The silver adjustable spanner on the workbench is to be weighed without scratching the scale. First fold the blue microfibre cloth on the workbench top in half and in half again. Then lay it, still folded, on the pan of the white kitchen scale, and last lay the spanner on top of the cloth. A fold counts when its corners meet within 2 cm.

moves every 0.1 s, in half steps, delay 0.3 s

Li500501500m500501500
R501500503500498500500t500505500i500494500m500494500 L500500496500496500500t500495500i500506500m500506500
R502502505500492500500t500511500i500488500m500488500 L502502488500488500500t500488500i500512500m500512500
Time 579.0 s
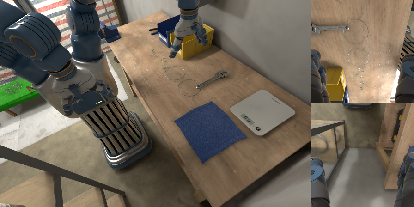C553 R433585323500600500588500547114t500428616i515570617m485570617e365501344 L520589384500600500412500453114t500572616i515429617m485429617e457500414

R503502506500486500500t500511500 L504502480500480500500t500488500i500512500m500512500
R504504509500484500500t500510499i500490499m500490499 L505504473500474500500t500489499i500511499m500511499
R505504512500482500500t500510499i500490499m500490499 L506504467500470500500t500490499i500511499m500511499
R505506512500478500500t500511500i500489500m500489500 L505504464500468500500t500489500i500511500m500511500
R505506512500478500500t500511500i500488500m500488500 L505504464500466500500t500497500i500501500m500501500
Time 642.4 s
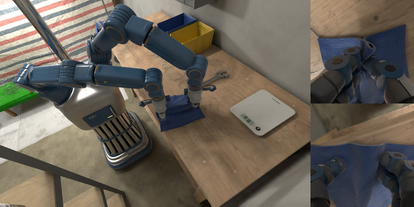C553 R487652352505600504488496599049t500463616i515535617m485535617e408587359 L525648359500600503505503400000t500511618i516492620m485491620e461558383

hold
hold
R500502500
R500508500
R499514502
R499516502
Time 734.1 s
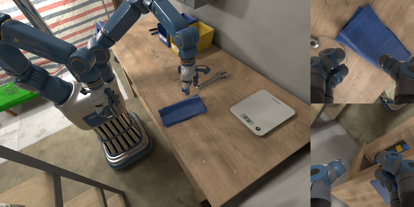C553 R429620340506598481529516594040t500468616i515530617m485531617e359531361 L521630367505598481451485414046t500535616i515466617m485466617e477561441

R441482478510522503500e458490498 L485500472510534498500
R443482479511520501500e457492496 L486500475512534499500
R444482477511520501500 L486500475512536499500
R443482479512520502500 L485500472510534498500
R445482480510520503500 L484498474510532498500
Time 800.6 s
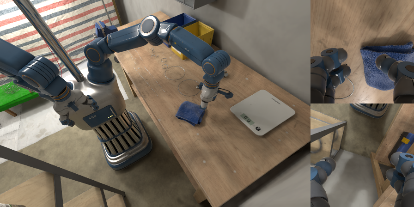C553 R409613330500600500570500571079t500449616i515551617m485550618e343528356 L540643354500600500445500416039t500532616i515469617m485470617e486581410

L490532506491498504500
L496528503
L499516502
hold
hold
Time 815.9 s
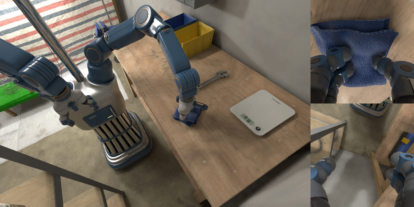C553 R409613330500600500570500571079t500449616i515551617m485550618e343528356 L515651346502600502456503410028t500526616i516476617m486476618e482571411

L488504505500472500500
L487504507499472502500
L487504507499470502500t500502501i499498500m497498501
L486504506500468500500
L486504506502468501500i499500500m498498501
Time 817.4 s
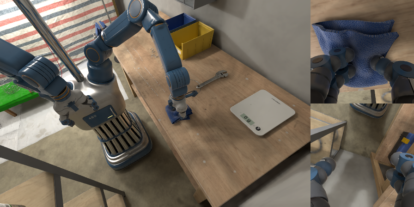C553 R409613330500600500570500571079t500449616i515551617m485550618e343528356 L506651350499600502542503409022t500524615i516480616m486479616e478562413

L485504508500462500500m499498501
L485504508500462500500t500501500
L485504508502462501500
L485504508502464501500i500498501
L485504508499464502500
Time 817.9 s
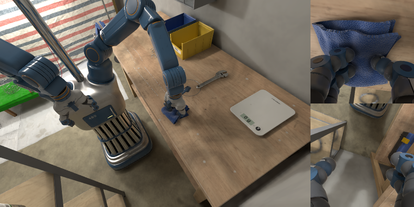C553 R409613330500600500570500571079t500449616i515551617m485550618e343528356 L502651352499600502570503428022t500524615i515480616m486479616e476559413

L485504508499462502500
L485504508500464500500
L485502508502464501500
L485504508502464501500
L486504506500466500500
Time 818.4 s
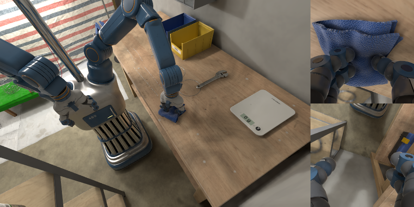C553 R409613330500600500570500571079t500449616i515551617m485550618e343528356 L499651354498600501590503456023t500525615i516480616m486479616e473555413

L486504506500466500500
L486504506501466503500
L486502506501468503500
L486504509500468500500
L487504507500468500500
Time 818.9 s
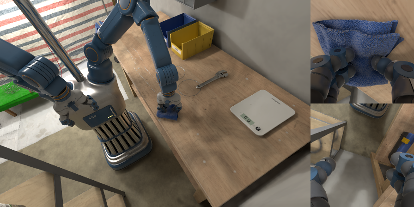C553 R409613330500600500570500571079t500449616i515551617m485550618e343528356 L495651355497600501599503487023t500525615i516480616m486479616e471553413

L487502507502470501500
L487502507502472501500
L488502505500472500500
L488504505500472500500
L488504505500474500500
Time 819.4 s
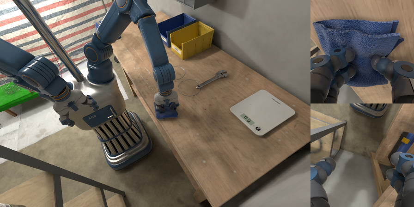C553 R409613330500600500570500571079t500449616i515551617m485550618e343528356 L492651357497600500599503515023t500525615i516480616m485479616e469550413

L488502505500476500500
L490504506501478503500
L490504506501478503500
L491504504500478500500
L491502504500480500500t500500501
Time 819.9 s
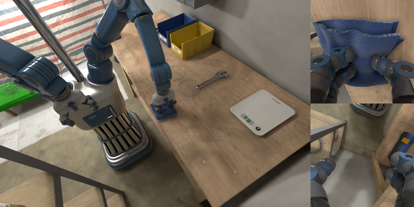C553 R409613330500600500570500571079t500449616i515551617m485550618e343528356 L489651358498600499592503538023t500525615i515480616m485479616e467548413

L491504504500482500500
L491504504500484500500
L494502503502488501500
hold
Li500499501
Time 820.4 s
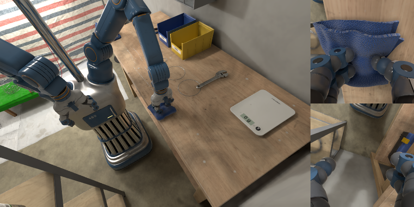C553 R409613330500600500570500571079t500449616i515551617m485550618e343528356 L488651358498600498584503555023t500525615i515480617m485478616e465546413

hold
hold
R507506504505500494500t500504500i500495500m500495500 L497486501t500502500i500497501m500497501
R516516508511502488500t500510500i500489500m500489500 L499466502t500509501i500489502m500490502
R523524512514504482500t500511500i500488500m500488500 L504454502500508500500t500516501i500482501m500483501
R528528515517504477500t500511500i500488500m500488500 L511454501498516499500t500517500i500482500m500482500
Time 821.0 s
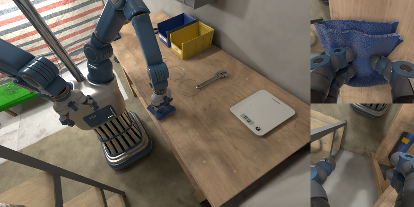C553 R409613330501600501570499571079t500449616i515551617m485550618e343528356 L487651359497600499582503558023t500525616i515480617m485478617e464546414

R530528516519504476500t500512500i500488500m500488500 L520468501500526500500i500485499
R529528513518504478500t500512500i500488500m500488500 L524482501500532500500i500491499
R529528513518504478500t500505499i500497499m500497499 L527488501500536500500
R527526514517504477500t500503500i500498500m500498500 L527490501500536500500
R527526514517504477500t500502500i500498500m500498500 L527492501500536500500
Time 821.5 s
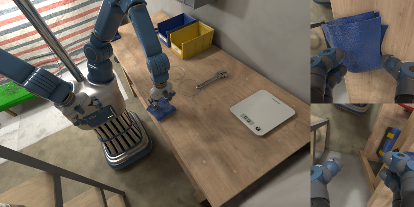C553 R416620334519597515570475567050t500463617i515536618m485536618e343531351 L490641359497600499589503545058t500541616i515461618m485461618e462543417

R527526512518504478500t500507498i500494499m500494499 L526492502498536499500
R527528512518504478500t500503500i500498500m500498500 L526492502499534497500
R527526512516504479500t500503499i500498499m500498499 L525492500501534498500
R527526514516504479500t500499500i500499500m500499500 L526492502500536500500
R527526514518504478500t500499500 L526492502500536500500
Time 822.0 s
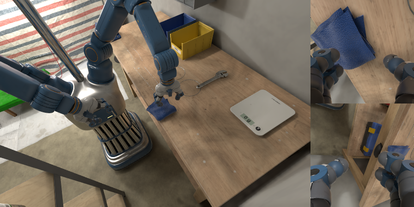C553 R424628337539587530565451558037t500470616i515530617m485530617e344536341 L497638359497600499599503512063t500543616i515458617m485458617e465545418

R527528514518504478500 L524492501500534500500
R525528513517504477500 L525492500499534497500
R527526514517504477500 L527490501499536497500
R527526514518502478500 L526492502500536500500
R527528512517502480500 L526492502500536500500
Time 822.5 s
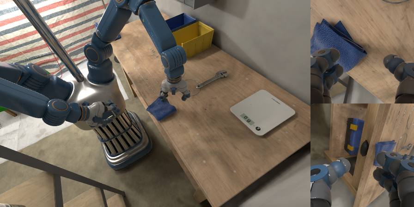C553 R432636341556572540555431546036t500470616i515529617m485529617e343547326 L504636360498600500598502479063t500543616i515458617m485458617e468548418

R527528512517504480500 L525492500498536499500
R527526514517504477500e483602441 L524492501498534499500
R527526514517504477500 L526492502501534498500
R527526514518504478500 L527490501501536498500
R527526512518504478500 L526492502500534500500
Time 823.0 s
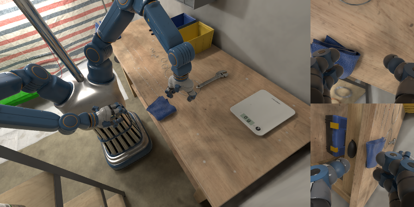C553 R439643344570552549541415532036t500470616i515529617m485528617e340571309 L512634360499600500585501447063t500543616i515458617m485458617e471551419

R525524513516504479500 L523492503500532500500
R523522512514504482500 L521492502498530499500
R518518509511504488500 L515494501498522499500
R511512506507502490500 L512496499500514500500
R504506505 L506498501501508498500
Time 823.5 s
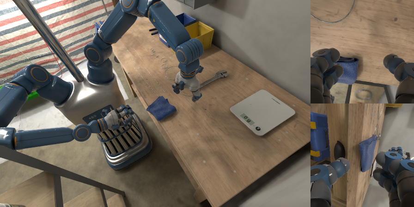C553 R447650348580529553524404517036t500470616i515529617m485528617e337601301 L518632360499600500564501423063t500543616i515458617m485458617e474555418

hold
L499498502500500500500
hold
hold
hold
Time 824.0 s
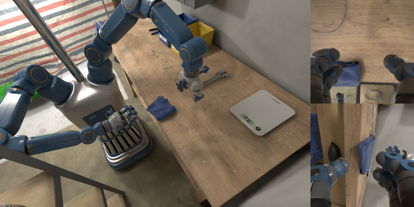C553 R449652349582522553519402512036t500470616i515529617m485528617e336608301 L521631360500600500556500417063t500543616i515458617m485458617e474556418

Re507486499
Re515470501 Le498502499
R499500502e523458503
Re527452505
Re534448509
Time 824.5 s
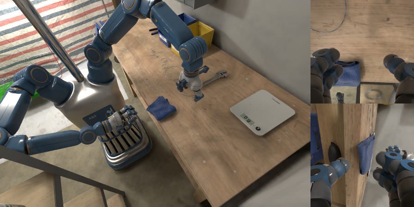C553 R449653349582522553519403512036t500470616i515529617m485528617e338605301 L521631360500600500556501417063t500543616i515458617m485458617e474556418

Re536442512
Re547440518 L500500500
Re553438523
Re558436531
Re560442536
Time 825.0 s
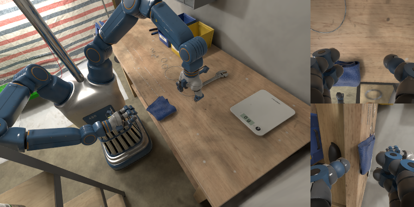C553 R449653349582522553519402512036t500470616i515529617m485528617e347590304 L521631360500600500556501417063t500543616i515458617m485458617e474556418

Re562446542
Re554458540
hold
hold
hold
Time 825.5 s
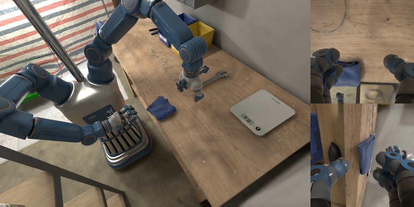C553 R449653349582522553519402512036t500470616i515529617m485528617e363575314 L521631360500600500556501417063t500543616i515458617m485458617e474556418

hold
R504500502
R517504507e518506505
R532510512e529512509
R541514517e536516512
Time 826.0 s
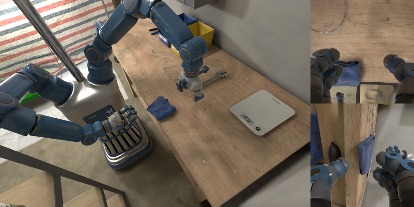C553 R449653349582522553519403512036t500470616i515529617m485528617e364575314 L521631360500600500556500417063t500543616i515458617m485458617e474556418

R543514518e536520512
R541510517501502498500e531522510
R538508518
R535506519
R532500517
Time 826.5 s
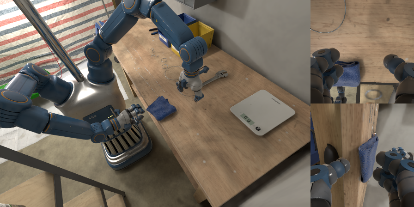C553 R459656353582521553518402511036t500470616i515529617m485528617e372580317 L521631360500600500556501417063t500543616i515458617m485458617e474556418

R528496515
R525492513
R515486510
R508478506
R505472503
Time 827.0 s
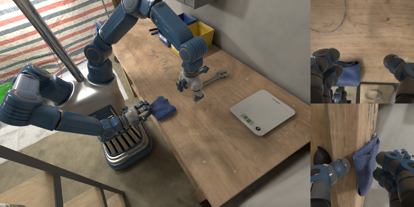C553 R468656357583521552518402511036t500470616i515529617m485528617e378582320 L521631360500600500556501417063t500543616i515458617m485458617e474556418

R506472505
R508476506
R511480508t500503500
R511484508
Rt500506499
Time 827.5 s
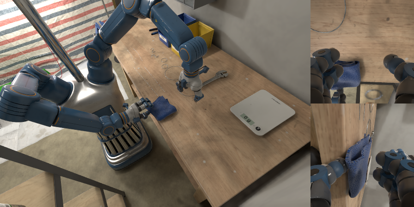C553 R469651358582523552519403512039t500467616i515529617m485528617e377577321 L520631360500600500556501417063t500543616i515458617m485458617e474556418

Rt500508498
Rt500509498
R510492507t500508498i500498500m500498500
R506492505t500508499i500496500m500496500
R502492505t500507499m500496500
R500494504i500496500m500496500
R498500499t500506500i500496500m500495500
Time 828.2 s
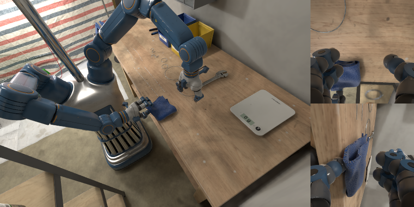C553 R469650357582524552520403512040t500465617i515528617m485528617e377576322 L520631360500600500556501417063t500543616i515458617m485458617e474556418

R500500500t500505500i500496500
R504502502t500505500i500496500m500495500
R507504504t500505500i500495500m500495500
R507504504t500505500i500495500m500495500
R503504504t500505500i500495500m500495500
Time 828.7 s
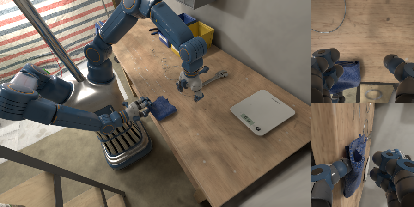C553 R469649358583521552518402511025t500475616i515523617m485522617e377577322 L521631360500600500556501417063t500543616i515458617m485458617e474556418

R501502503t500505500i500495500m500495500
R502502501t500505500i500495500m500495500
Rt500505500i500495500m500493503
Rt500506500i500493503m500493502
Rt500506500i500493502m500492500
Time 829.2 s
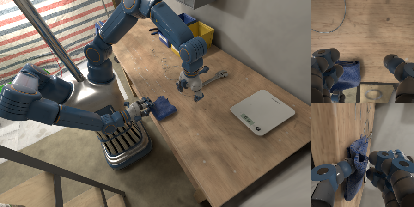C553 R471650359583521552518402511013t500481616i515517618m485516618e378578322 L521631360500600500556501417063t500543616i515458617m485458617e474556418

R499500502t500506500i500492500
Rt500506500m500494498
Rt500507499i500494497
Rt500502499
Ri500499499m500498499
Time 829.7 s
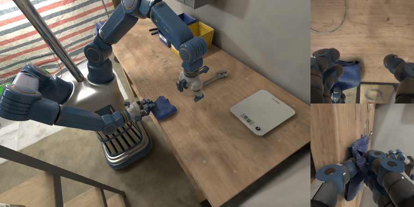C553 R471650359583521552518402511001t500487617i515511621m485510620e378578322 L521631360500600500556501417063t500543616i515458617m485458617e474556418

Rt500509495i500494497m500494497
Rt500514491i500490495m500490495
Rt500518488i500486493m500487493
hold
R501496498504502502500
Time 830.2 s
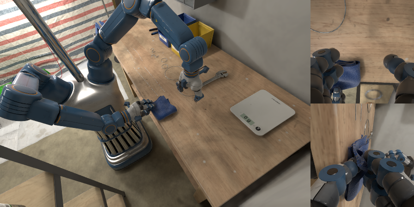C553 R471650359583521552518402511000t500489617i516510620m485509620e378578322 L521631360500600500556501417063t500543616i515458617m485458617e474556418

R502492496510504507500
R503486495517506511500
R503480495522510514500
R505476494526512516500
R506476492529512518500
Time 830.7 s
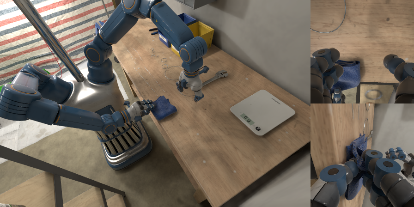C553 R471649358583522552523403504000t500489617i517508620m485509620e378577322 L521631360500600500556501417063t500543616i515458617m485458617e474556418

R507476490529514518500
R507478488530514516500
R507480488530512516500
R509478487530512516500
R510480485528514515500
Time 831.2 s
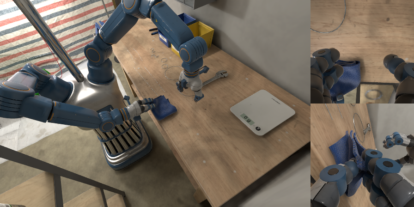C553 R473643356586522547537410475000t500489617i517508620m485509620e375574322 L521631360500600500556501417063t500543616i515458617m485458617e474556418

R510482485528514515500
R510482485531514514500
R508482484531514514500
R509484482531512514500
R511486483531512514500i497489494
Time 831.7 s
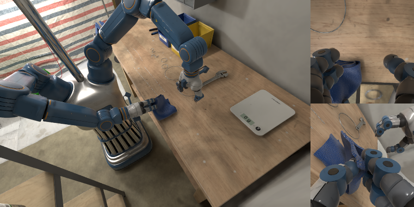C553 R476637352588522542544428446000t500489617i518507619m486509620e373572321 L521631360500600500556501417063t500543616i515458617m485458617e474556418

R512488481531514514500
R510490481529514513500
R510490481530514511500
R512492481532514512500
R513494480532512512500
